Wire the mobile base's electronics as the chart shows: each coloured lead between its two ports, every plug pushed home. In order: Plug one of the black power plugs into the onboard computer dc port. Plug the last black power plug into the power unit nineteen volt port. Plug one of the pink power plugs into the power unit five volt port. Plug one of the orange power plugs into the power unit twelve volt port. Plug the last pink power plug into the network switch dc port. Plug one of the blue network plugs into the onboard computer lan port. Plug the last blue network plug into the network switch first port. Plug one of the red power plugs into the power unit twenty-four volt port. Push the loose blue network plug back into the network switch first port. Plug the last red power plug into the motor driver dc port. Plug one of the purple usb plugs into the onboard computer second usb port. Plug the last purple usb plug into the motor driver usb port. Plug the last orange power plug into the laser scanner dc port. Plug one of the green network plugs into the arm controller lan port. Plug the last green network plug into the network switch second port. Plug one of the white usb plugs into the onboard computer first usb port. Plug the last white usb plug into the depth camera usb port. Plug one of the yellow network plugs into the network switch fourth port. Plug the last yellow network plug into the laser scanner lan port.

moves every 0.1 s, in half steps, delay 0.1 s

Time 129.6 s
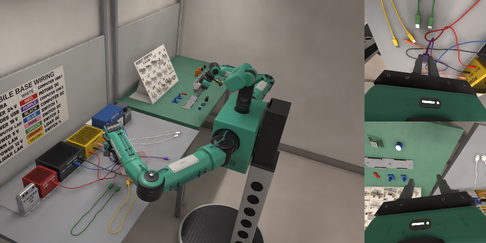C532 R549753746459591503493500400060e662721748 L441765566506599515407501536015e489718480

L426496495503432501500e487490516
L425498493503432501500
L425500493503432501500
L425500493503432503500
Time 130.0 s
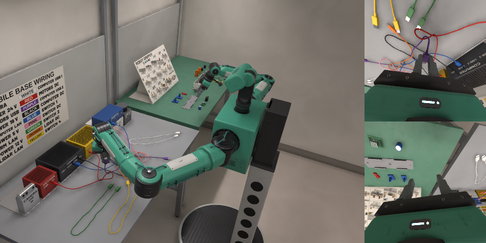C532 R549753746459591503493500400060e662722748 L425765565498598518401501487015e486717483

L429508491503430503500
L431516493503432503500
L437528495503432503500e482504525
L441536495502432504500e481502528
